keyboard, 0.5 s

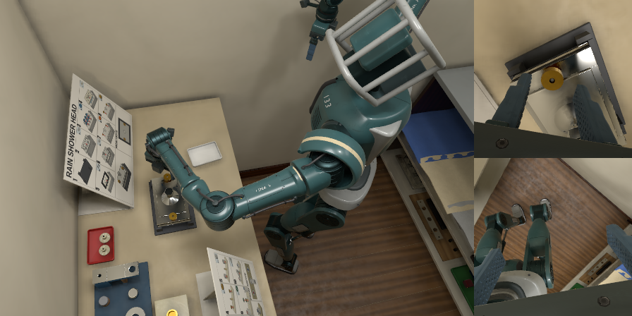R 332 848 987, 0 100 0, 46 0 89, 110. L -178 1089 591, 0 100 1, 90 1 -44, 46. Base. Camera 1195, 5 85 52, 100 -6 0

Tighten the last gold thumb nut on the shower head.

L> d66 r55 s18 z57
